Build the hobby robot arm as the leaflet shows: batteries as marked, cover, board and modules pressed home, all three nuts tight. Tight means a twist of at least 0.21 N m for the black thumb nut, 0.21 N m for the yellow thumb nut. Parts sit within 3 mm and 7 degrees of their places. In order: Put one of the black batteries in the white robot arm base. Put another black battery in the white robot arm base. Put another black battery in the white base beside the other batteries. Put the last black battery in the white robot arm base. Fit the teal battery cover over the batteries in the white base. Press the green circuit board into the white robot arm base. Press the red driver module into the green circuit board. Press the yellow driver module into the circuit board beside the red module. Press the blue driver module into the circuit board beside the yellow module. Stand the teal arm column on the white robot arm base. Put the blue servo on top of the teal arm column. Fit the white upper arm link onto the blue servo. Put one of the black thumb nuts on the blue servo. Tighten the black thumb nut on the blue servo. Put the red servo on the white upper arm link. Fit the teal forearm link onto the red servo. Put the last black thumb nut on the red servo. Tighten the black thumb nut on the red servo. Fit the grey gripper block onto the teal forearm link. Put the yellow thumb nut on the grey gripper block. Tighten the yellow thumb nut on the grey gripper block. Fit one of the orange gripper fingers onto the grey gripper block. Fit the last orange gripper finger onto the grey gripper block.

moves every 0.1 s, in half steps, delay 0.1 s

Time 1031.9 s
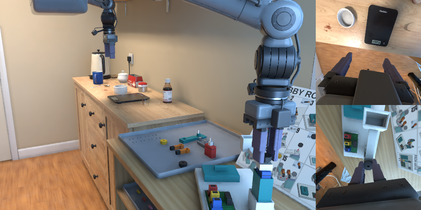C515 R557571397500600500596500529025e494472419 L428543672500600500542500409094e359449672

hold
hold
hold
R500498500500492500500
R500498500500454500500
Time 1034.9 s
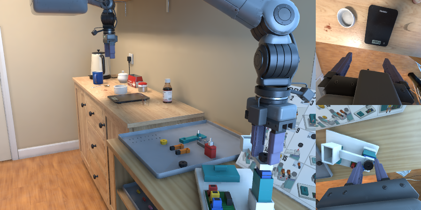C515 R557571397499600500554501416036e497463418 L428543672500600500542500409094e359450672

R500500500500392500500
R500500500500400500464
R500500500500438500500
R500500500
hold
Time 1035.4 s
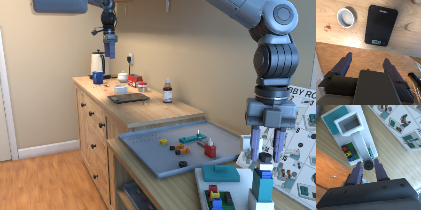C515 R557571397499600500598501479036e497462418 L428543672500600500542500409094e359450672

hold
R500500500500500500500
R500500500500508500500
R500500500500546500500e498498500
R500500500500586500500
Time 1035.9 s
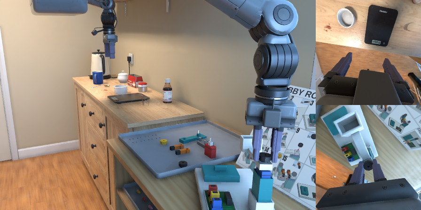C515 R557571397499600500596501472027e497462418 L428543672500600500542500409094e359450672

R500500500500604500500
R500500500500606500500
R500500500500608500500
R500500500500608500500
R500500500500608500500
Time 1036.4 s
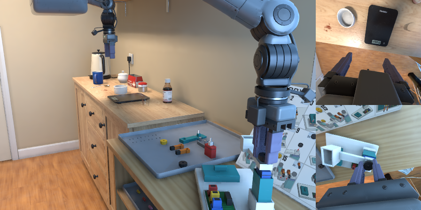C515 R558571397500600500529500404027e497463418 L428543672500600500542500409094e359450672

R498500500500608500500
R498500500500606500500
R500500500500606500500
R500500500502608500500
R500500500502608500500e502500500
